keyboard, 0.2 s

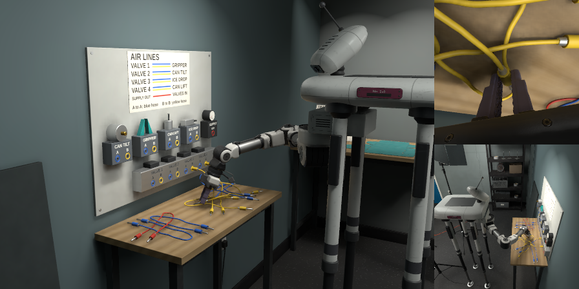R -64 601 1809, -39 92 -9, 23 0 -97, 14. Base. Camera 1491, 0 19 98, 100 0 0

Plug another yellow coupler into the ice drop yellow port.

> d3 r41 w1 e1 x13
